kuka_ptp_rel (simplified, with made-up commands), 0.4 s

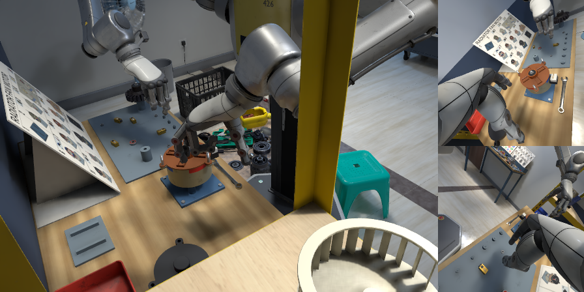R joints 107 61 -118 114 -35 28 116, 482 -59 106, 0 0 -100, -7 100 0, 16, tips 15 28 134, 16 74 135, 7 47 80, -11 44 71. L joints 108 85 -121 104 -43 35 135, 578 275 152, 0 0 -100, -57 82 0, 104, tips 9 10 133, 26 -112 135, 7 -112 135, -11 -43 71. Torso joints 659. Base. Camera 930 704 553, -54 -63 -56, -72 69 -8

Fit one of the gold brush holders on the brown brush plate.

R: PTP_REL {A1 1.34, A2 2.02, A3 -8.64, A4 5.24, A5 -4.34, A6 -12.65, A7 8.85}
R: GRIP(16.0)
L: GRIP(103.1)
